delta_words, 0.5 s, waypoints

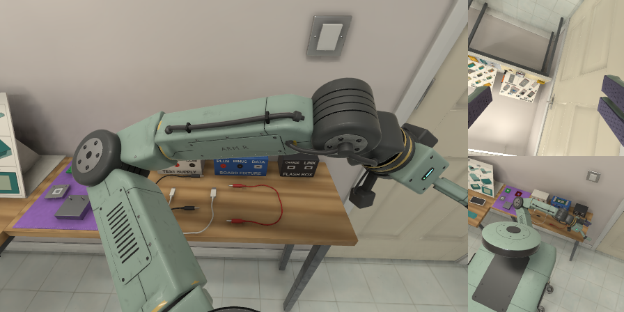R 327 268 233, 83 56 8, -26 24 93, 120. Base. Head 0 41. Camera 517, 0 66 75, 100 0 0

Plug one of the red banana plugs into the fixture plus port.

R left 173 down 60 away 77 tipnear 20 ccw 31 tipleft 25 open 1 B500500500 E500500
